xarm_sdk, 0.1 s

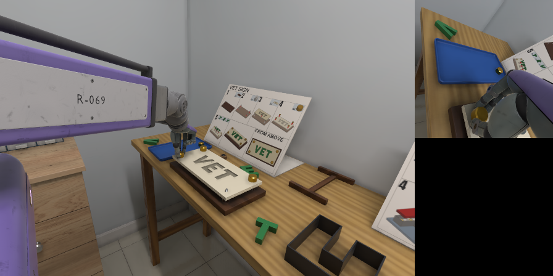R 550 373 66, 0 0 -100, 75 66 0, 16, tips 16 30 122, 23 61 122, 6 62 122, -8 30 74, -17 31 65. Base. Camera 186 -230 391, 59 73 -36, 78 -62 2
arm.set_servo_cartesian([550.0, 373.4, 65.6, 179.8, -0.2, 131.7])
arm.set_gripper_position(145)
arm.move_thumb(16.0, 30.3, 121.6)
arm.move_index(23.2, 60.6, 122.3)
arm.move_middle(6.0, 61.8, 121.9)
arm.move_ring(-8.3, 30.2, 74.1)
arm.move_little(-16.9, 31.0, 65.4)
base.move(0.0, 0.0, 0.0)

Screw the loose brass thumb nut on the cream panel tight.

arm.set_servo_cartesian([550.1, 373.1, 67.3, 179.8, -0.2, 131.7])
arm.set_gripper_position(7)
arm.move_thumb(19.5, 66.3, 103.1)
arm.move_index(20.7, 41.7, 116.3)
arm.move_middle(5.0, 44.3, 113.5)
arm.move_ring(-8.4, 29.4, 70.9)
arm.move_little(-15.6, 30.1, 61.9)
